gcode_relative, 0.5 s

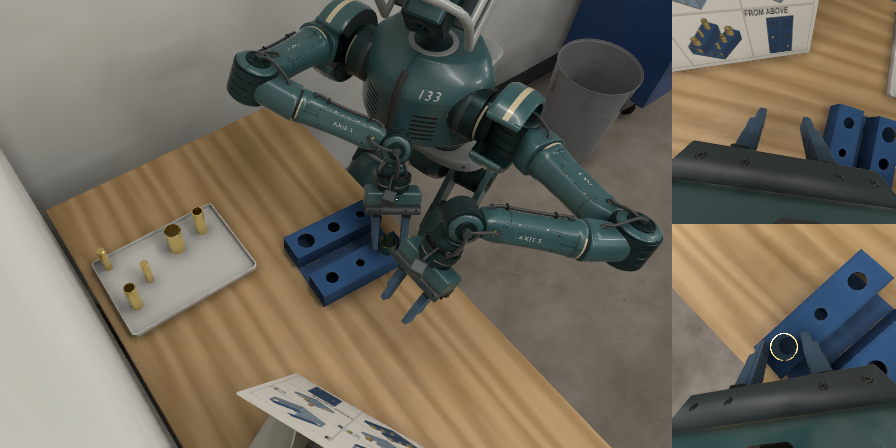R 327 138 62, 39 32 -86, 64 -77 1, 46. L 469 251 136, 49 -13 -86, -26 -97 0, 48. Base. Camera 959 444 1099, -47 -33 -82, -62 78 4

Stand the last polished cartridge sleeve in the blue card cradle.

T1 G91 G1 X0.0 Y-1.3 Z27.1 A0.1 B0.0 C-0.8 S45.9
T2 G91 G1 X14.8 Y-34.7 Z-3.9 A-0.5 B-1.1 C-1.9 S48.0
